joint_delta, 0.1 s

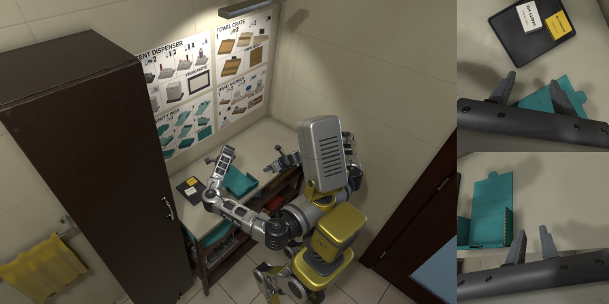R joints 79 55 -94 130 -140 63 -103, 450 -130 900, 61 24 -75, 22 -97 -13, 24. L joints 83 21 -84 75 -117 98 -74, 564 150 907, 21 29 -94, 81 -59 0, 59. Torso joints 373. Base. Camera -257 662 2032, 58 -43 -69, -60 -80 0

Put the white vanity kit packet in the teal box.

L505499506384503509540505 B500500500
